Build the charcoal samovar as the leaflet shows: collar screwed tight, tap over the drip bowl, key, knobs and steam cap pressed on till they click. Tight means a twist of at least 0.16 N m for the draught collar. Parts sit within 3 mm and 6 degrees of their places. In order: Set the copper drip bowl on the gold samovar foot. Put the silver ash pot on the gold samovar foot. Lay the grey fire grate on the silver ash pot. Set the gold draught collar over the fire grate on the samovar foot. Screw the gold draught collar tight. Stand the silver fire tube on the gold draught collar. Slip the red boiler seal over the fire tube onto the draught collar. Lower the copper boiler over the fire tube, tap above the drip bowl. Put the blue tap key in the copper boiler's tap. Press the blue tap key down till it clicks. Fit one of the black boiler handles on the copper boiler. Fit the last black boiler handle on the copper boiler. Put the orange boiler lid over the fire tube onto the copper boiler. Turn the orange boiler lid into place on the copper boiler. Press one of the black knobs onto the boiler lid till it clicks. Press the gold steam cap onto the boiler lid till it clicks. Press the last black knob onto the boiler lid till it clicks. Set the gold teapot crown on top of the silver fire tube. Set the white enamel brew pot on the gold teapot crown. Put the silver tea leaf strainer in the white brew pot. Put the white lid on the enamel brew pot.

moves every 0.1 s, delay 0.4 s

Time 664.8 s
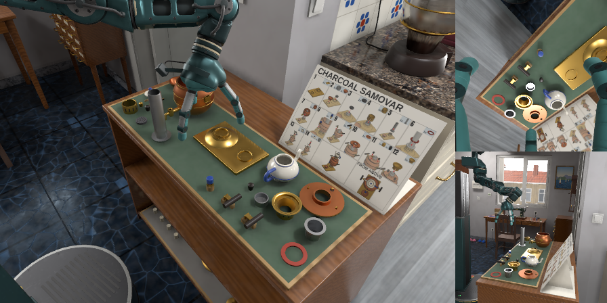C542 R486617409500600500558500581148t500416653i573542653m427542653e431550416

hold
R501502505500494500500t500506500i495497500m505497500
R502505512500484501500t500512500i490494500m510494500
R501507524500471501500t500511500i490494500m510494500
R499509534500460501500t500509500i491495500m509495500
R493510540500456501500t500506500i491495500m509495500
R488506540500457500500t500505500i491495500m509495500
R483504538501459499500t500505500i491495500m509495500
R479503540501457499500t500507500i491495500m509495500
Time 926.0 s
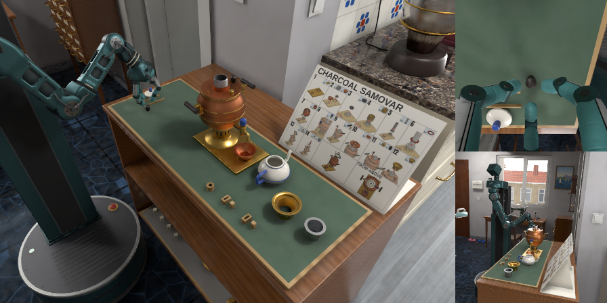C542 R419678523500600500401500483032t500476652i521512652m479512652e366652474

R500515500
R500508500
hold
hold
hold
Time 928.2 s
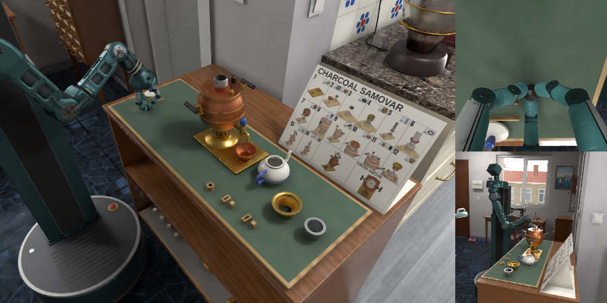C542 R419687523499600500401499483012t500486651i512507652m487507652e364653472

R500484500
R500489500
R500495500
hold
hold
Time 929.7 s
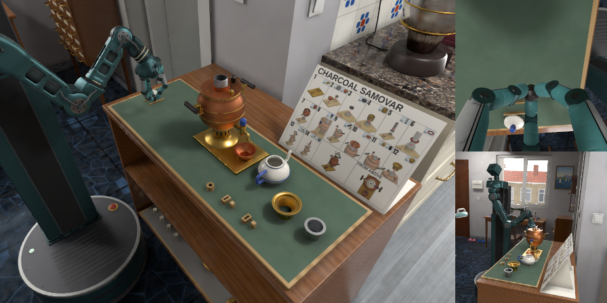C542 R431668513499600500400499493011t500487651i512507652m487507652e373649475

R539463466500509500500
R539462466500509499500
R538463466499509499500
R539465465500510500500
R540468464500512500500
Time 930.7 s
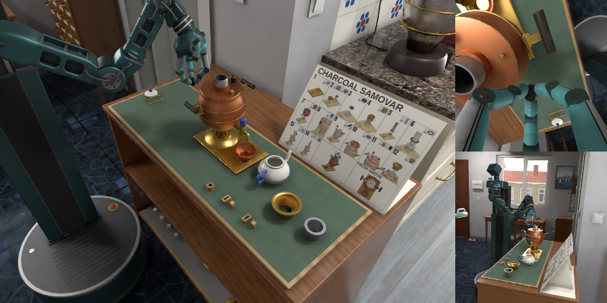C542 R474629476499600502404498528011t500487651i512507652m487507652e412621468

R502500499
Rt500528481i463479466m537480466
hold
Rm537480466
Rm537480466
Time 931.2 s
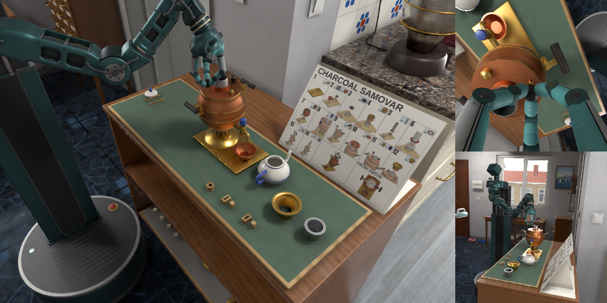C542 R484626468498600503407497537011t500487651i512507652m487507652e420611462

R500503500m537480466
R500507500500500501500m537480466
R500510500m537480466
R500511500m537480466
R500508500m537480466
R500504500m537480466
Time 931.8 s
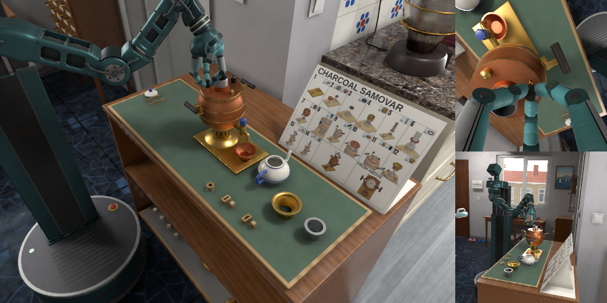C542 R484627468498600503407497537011t500487651i512507652m487507652e419612462

Rm537480466
Rm537480466
Rm537480466
R500501500m537480466
R500503500501500500500m537480466
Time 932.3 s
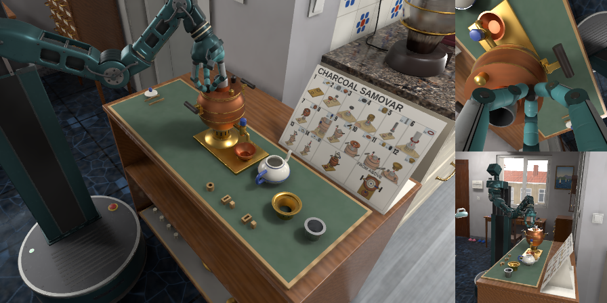C542 R484631468498600503407497537011t500487651i512507652m487507652e418614462

R499505500i463479466m537480466
R499504499i463479466m538480466
R500504500m537481466
R500504500m538481466
R500504500m538481466
Rm538481466
Rm538481466
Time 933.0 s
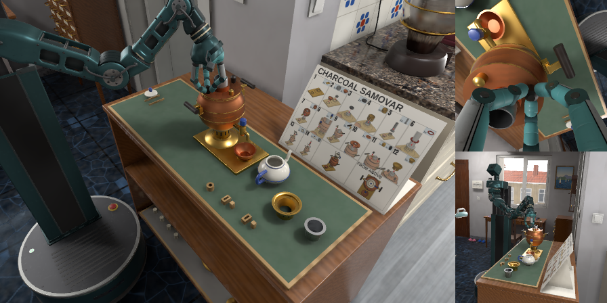C542 R484632468498600504407497537011t500487651i512507651m487507652e418615462

Rm538481466
Rm538481466
R500503500m538481466
R500501500m538481466
R500499500m538481466
R500497500m538481466
Rm538481466
R499497500t501528482m538481466
Rm538481466
Rm538481466
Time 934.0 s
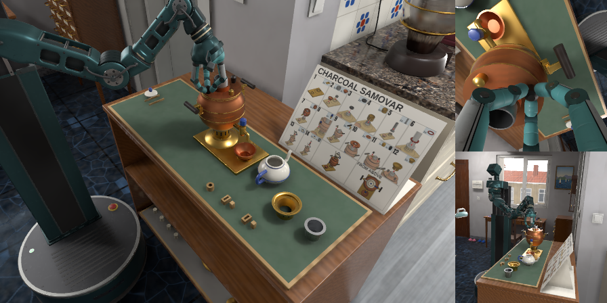C542 R484632468497600504407496537011t500487651i512507651m487507652e418614462

Rm538481466
Rm538481466
R500498500m538481466
R500497500m538481466
Rm538481466
Rm538481466
Rm538481466
Rm538481466
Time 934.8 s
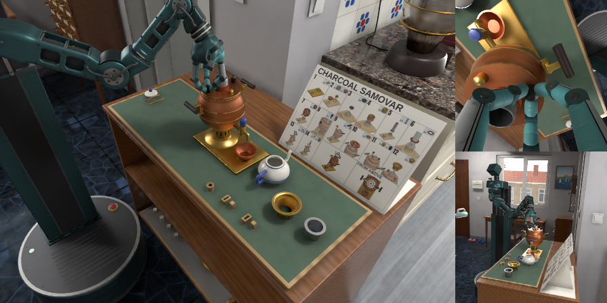C542 R484631468497600504407496537011t500487651i512507651m487507652e418614462

R499500500t500515492i479488486m522489486
R499503500t500501500i499500500m501500500
R500504500t500499500i501500500m499500500
Rt500499500i501501500m499500500
Rt500498499i501500499m499500499
R500500500t500498499i501501499m499501499
R500494500t500490500i508504500m492504500
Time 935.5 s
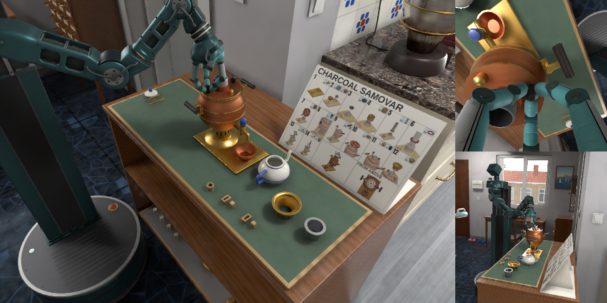C542 R484632468497600504407496537014t500485652i513508652m486508653e418614462

R500482500t500485501i514508500m487507500
R499472499t500482501i517510500m484509500
R497468499t500482500i517510500m484509500
R496471499t500482500i516509500m484509500
R496479500t500482500i516509500m484509500
R498488500t500486500i513507500m487508500
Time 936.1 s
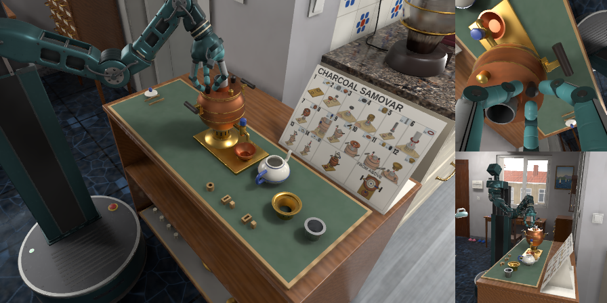C542 R484629468498600504407496537032t500475652i521512652m479512652e419612462

hold
hold
hold
hold
B502500500
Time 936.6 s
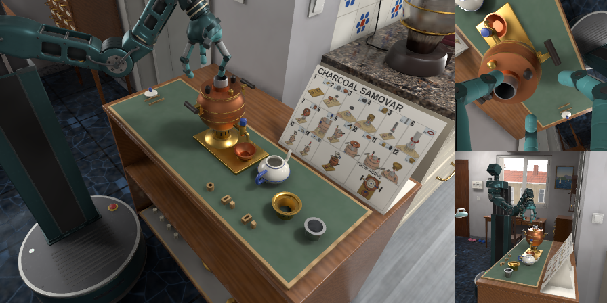C542 R483616468498600504407497537086t500448652i545526652m456525652e422605463

B507500500
R500500499 B515500500
B524500500
B533500500
B540500500
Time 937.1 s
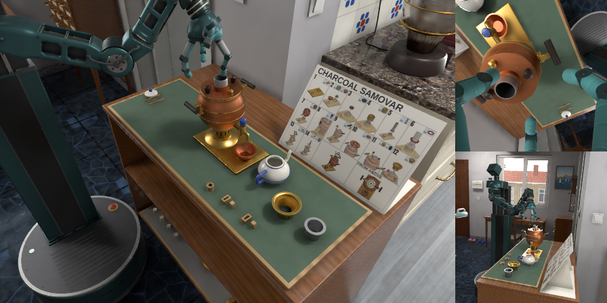C542 R483616468498600504407496537094t500445652i548528652m452528652e423605462

B546500500
B553500500
B558500500
B563500500
B566500500
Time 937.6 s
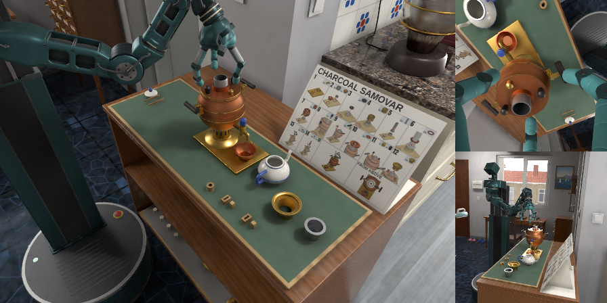C542 R493616455498600504407496537094t500445652i548528652m452528652e432605451

B569500500
B571500500
B572500500
B571500500
B570500500
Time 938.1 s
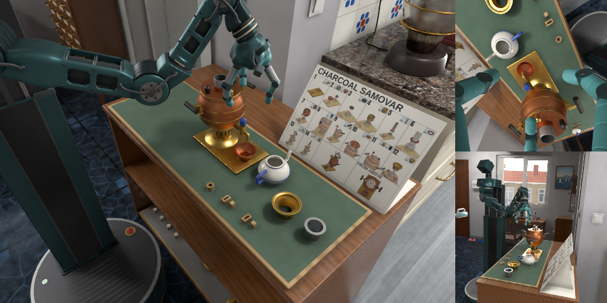C542 R514616429498600504407496537094t500445652i548528652m452528652e452605427

B568500500
B565500500
B561500500
B556500500
B550500500
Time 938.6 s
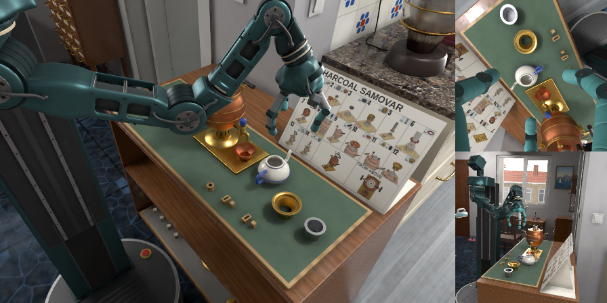C542 R537615401498600504407497537094t500445652i548528652m452528652e476605397

B543500500
B535500500
B527500500
B522500500
B516500500
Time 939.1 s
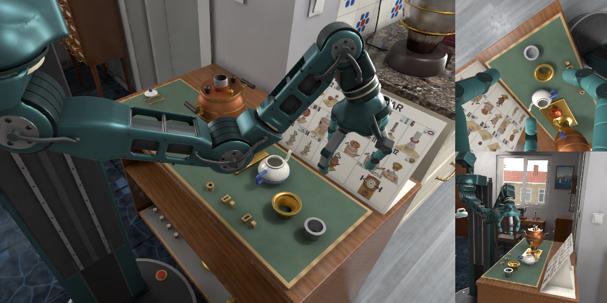C542 R560617373497600505407495537094t500445652i548528652m452528652e496605373

hold
hold
hold
hold
hold
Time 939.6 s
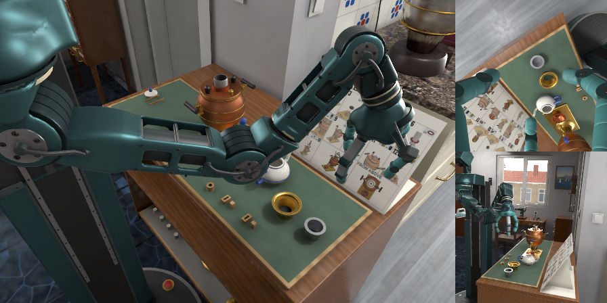C542 R566616366497600504407496537094t500445652i548528652m452528652e505605362

hold
hold
hold
hold
hold
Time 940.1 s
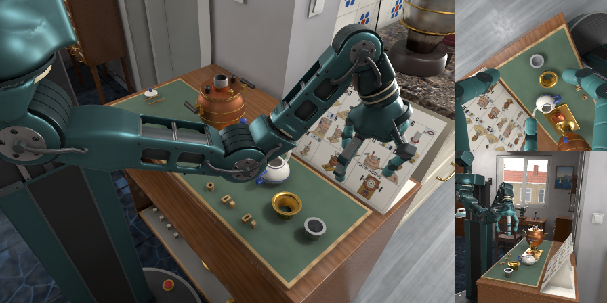C542 R565616367498600504407496537094t500445652i548528652m452528652e505605362

R496510504
R492521509
R486533516499500500500
R482541521499499499500
R479548524499499499500
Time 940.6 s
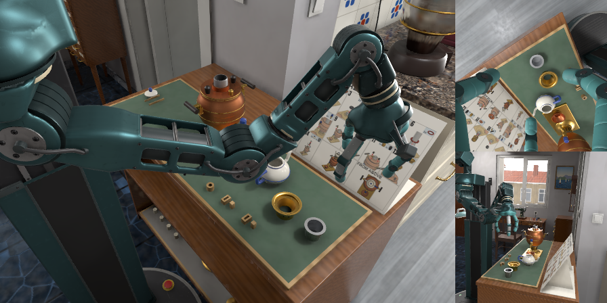C542 R565616368498600504407497537094t500445652i548528652m452528652e505605362

R478550525
R479550524499500500500
R479550524
R478550525499499499500
R478549525
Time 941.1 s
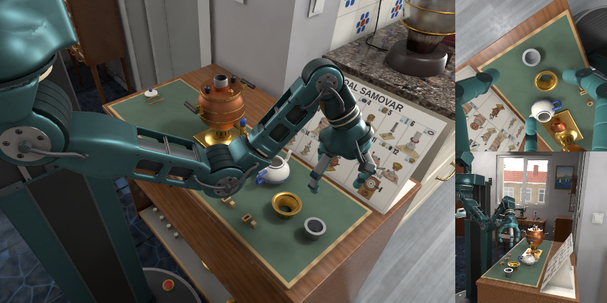C542 R556637378499600503407498536094t500445652i548528652m452528652e495621367

R481543521
R484536517499500500500
R489526512
R493517508
R497508504
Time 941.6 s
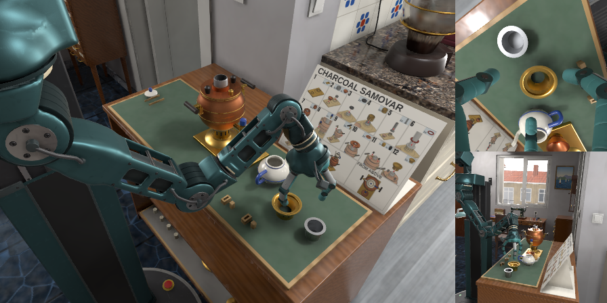C542 R545664391499600501406499535094t500445652i548528652m452528652e479637371

hold
hold
hold
R500510500
R500520500500500499500
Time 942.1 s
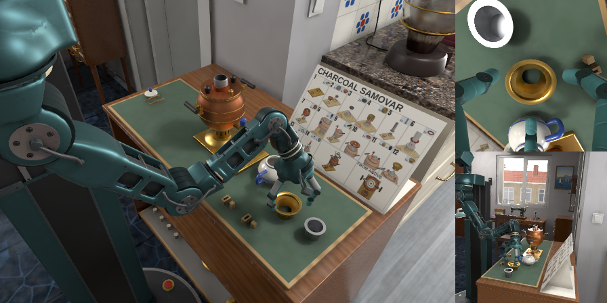C542 R541674396500600500406500535094t500445652i548528652m452528652e472642372

R500528500
R500529500
R500523500
R500515500
R500508500
hold
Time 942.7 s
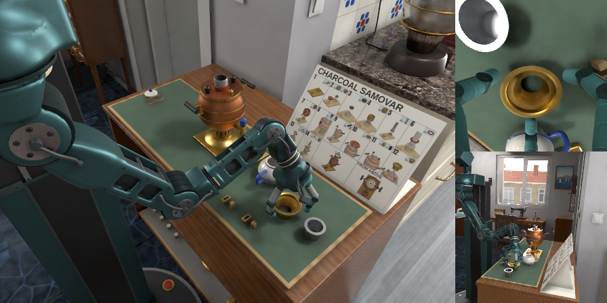C542 R541683396500600500406500535094t500445652i548528652m452528652e470644371

hold
hold
Rt500506500i495497500m504497500
hold
Rm504497500
Rt500505500i495497500m504497500
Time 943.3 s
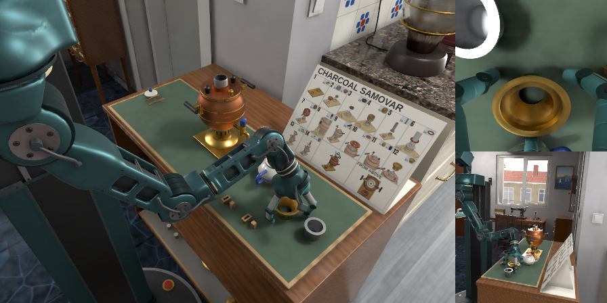C542 R541689396500600500406500535094t500445652i548528652m452528652e468645370

Rt500505500m504497500
Rt500505500i496498500m504498500
Rt500505500i496498500m504498500
Rt500505500i496498500m504498500
Rt500505500i496498500m504498500
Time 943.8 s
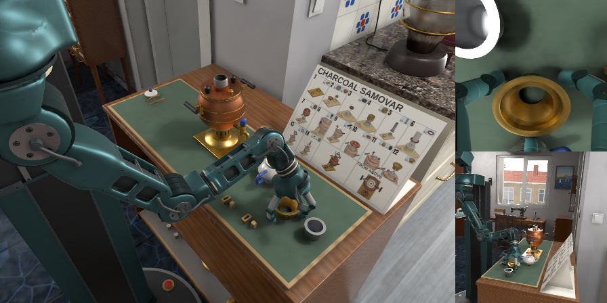C542 R541689396500600500406500535081t500452652i542524652m457525652e468645370

Rt500505500i496498500m504498500
Rt500505500i496498500m504498500
Rt500505500i496498500m504498500
Rt500499500i496498500m504497500
Ri496498500m504497500
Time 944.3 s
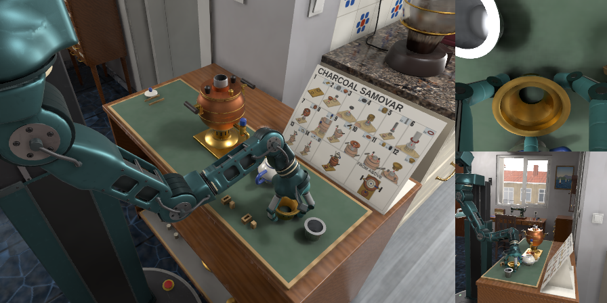C542 R541689396500600500406500535067t500460652i537521652m463522652e468645370

Ri496498500m504497500
Ri496498500m504497500
Ri501500500m504498500
Ri499500500m501499500
Rt500504499i495497499m505497498
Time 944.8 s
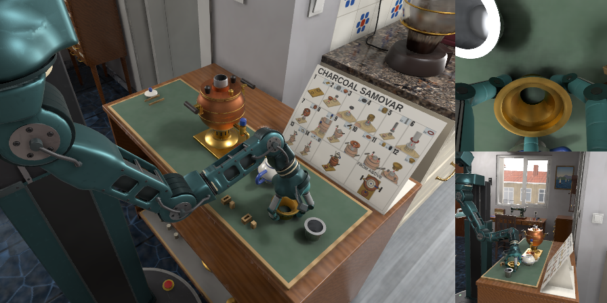C542 R541689396500600500406500535058t500461652i532518652m468518652e468645370

Rt500508498i490494497m510494496
Rt500511497i485492495m514492494
hold
Rt500505499i486492495m513493495
Rm513493496
R500495500
R500487500i486492495m513493496
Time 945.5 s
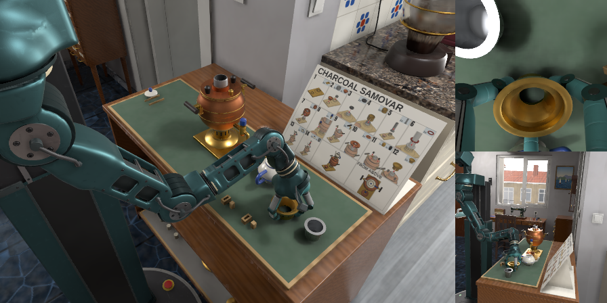C542 R541689396500600500406500535049t500467651i530517652m472516651e468645370

R500483500i485493495m513493495
R500484500i485493495m513494495
R499489500i485493495m513494495
R500494500i485493495m514494495
Ri485493495m514494495
Ri485493495m514494495
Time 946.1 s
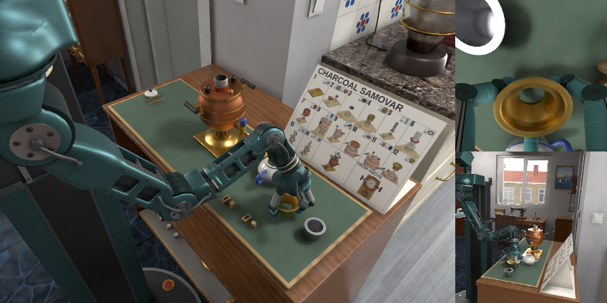C542 R541684396501600500406501535049t500467651i529517652m473516652e469644370

Ri485493495m514495495
R497495504500499500500i485494495m514495495
R493488512500497501500i485494495m514495495
R489478523500495501500i485494495m514495495
R484468533500493501500i484494495m514495495
R480462540500492500500i484494495m514495495
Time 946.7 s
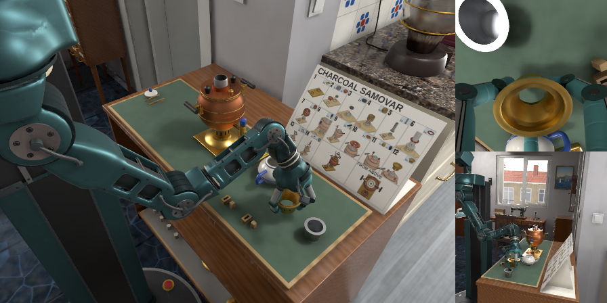C542 R541681396500600500406500535049t500467651i529517652m473516652e469644370

R479460543500491501500i484494495m514496495
R479460543500491501500i484494495m514496495
R479459543500491501500i484495495m515496495
R478459543500491501500i484495495m515496495
R478459543500491502500i484495495m515496495
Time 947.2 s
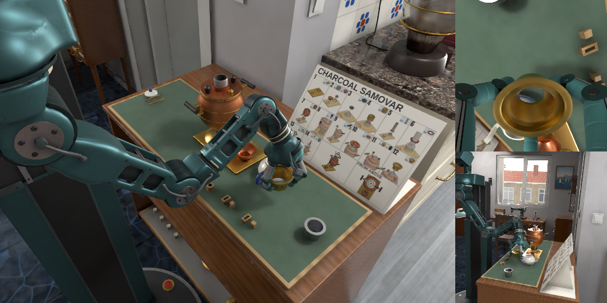C542 R534668409500600500403500525049t500467651i529517652m473516652e470640378

R478460543500491501500i484495494m515496495
R478460543500491501500i484495494m515496495
R477461543501491501500t500504499i484495494m515496495
R476461544502492501500i484495495m515496495
R473466544501493501500i484495495m515496495
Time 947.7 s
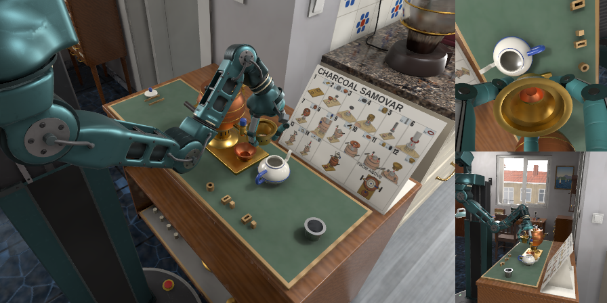C542 R522647433498600500400498509049t500467651i529517652m473516652e471628395

R468471545501493501500i484495495m515496495
R466479544500494501500i484495495m515496495
R468488539500495501500i484496495m515496495
R475495530500497501500i484496495m516497495
R483498520500498501500i484496495m516497495
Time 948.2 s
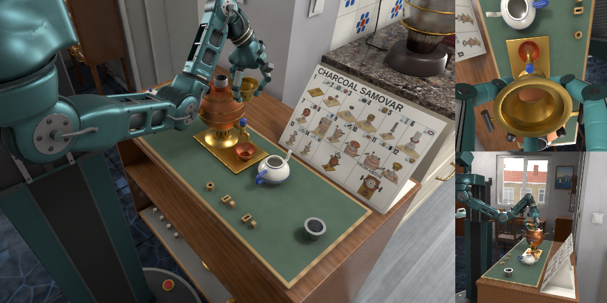C542 R510626456497600500400497493049t500467651i529517652m473516652e467610412

R490499511i484496495m516497495
Ri484496495m516497495
R499500501t500503500i484496495m516497495
R500500500i484496495m516497495
Ri483496495m516497495
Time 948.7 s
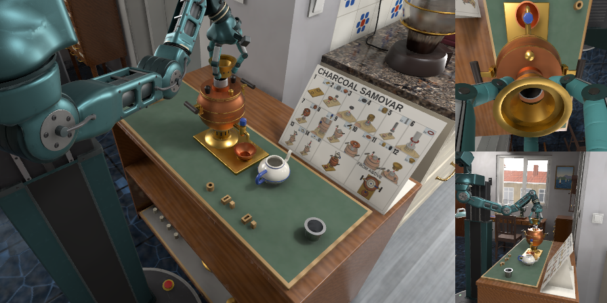C542 R495621475495600498401495485049t500467651i529517652m473516652e459597422

R500503499i483496495m516497495
R500508500i483496495m516497495
R500512500500500499500i483496495m516497495
R500512500i483496495m516497495
R500508500i483496495m516497495
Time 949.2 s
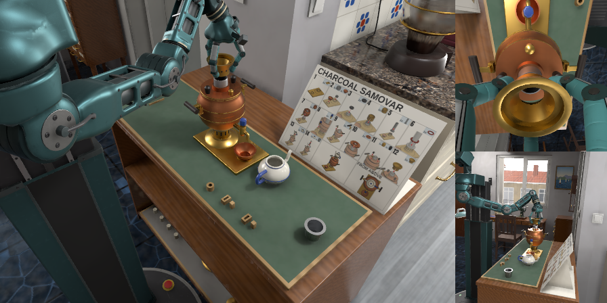C542 R494621476495600499401495485049t500466652i529517652m473516652e458597422

R500504500i483496495m516497495
Ri483496495m516497495
Ri483496495m516497495
Ri483496495m516497495
R499501500i483496495m516497495
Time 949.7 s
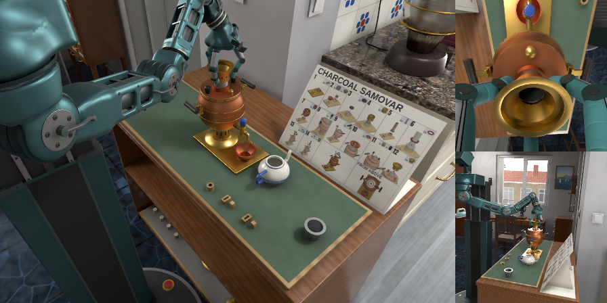C542 R494626476496600499401496485049t500466652i529517652m473516652e457600421

R499505500i483496495m517497495
R500506500t500503499i483496495m517497495
R500503500i483496495m517497495
Ri483496495m516498495
Ri482496494m515498495
Ri482496494m515498495
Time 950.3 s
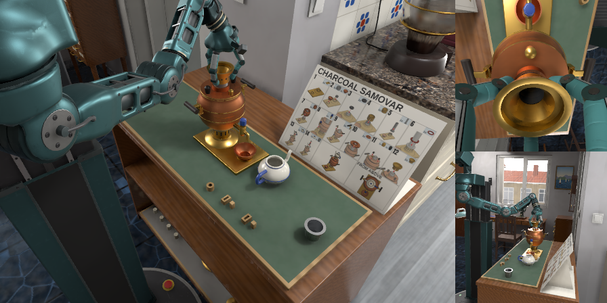C542 R494628476496600499401496485049t500466652i529517652m473516652e457601421

R500501499t500502500i491498498m508499498
Rt500501500i500500501m500500501
Rt500499500i501501500m499500500
Rt500498500i501501500m499501500
Rt500498500i502501500m498501500
R500500500t500497500i502501500m498501500
Rt500491500i508504500m490506500
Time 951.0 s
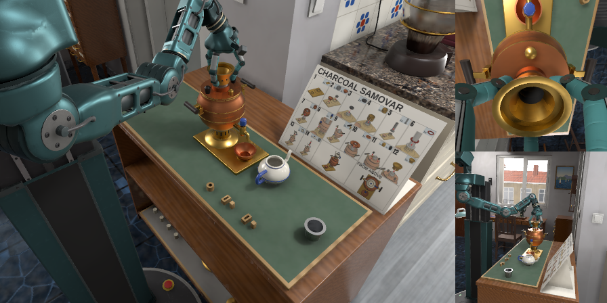C542 R494628476496600499401496485051t500465652i530517652m473516652e457602421

Rt500486500i512507500m485509500
Rt500486500i513508500m484509500
hold
hold
hold
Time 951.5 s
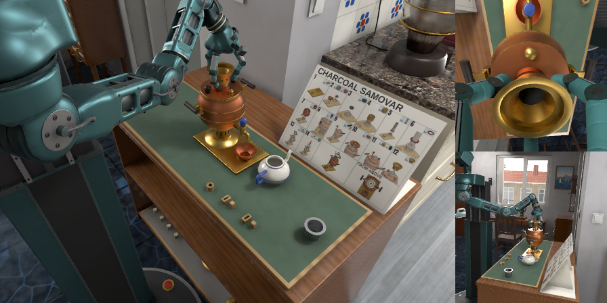C542 R494628476496600499401496485064t500458652i535520652m467519652e457602421

R500492500
R500479500
R500471500
R500473500
R500481500
